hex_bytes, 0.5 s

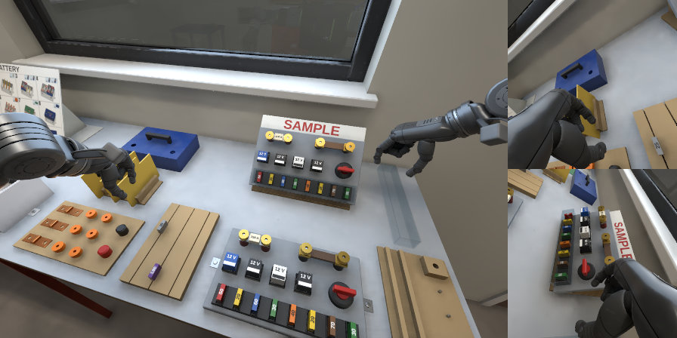R 344 345 383, 0 100 0, -78 0 63, 38, tips 15 11 124, 15 83 125, 6 43 74, -10 41 66, -21 39 60. L -301 370 337, 0 100 0, 0 0 -100, 19, tips 15 -23 124, 15 -71 126, 6 -43 74, -10 -40 66, -21 -39 59. Base. Head 0 40. Camera 513, 0 68 73, 100 0 0

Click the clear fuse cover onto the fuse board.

5BD5E591D7F77F74D69C88008008008008008008008008008008008008008008008047FC800800800800CDB800800800800800800800800800800800800800800800800800800800800
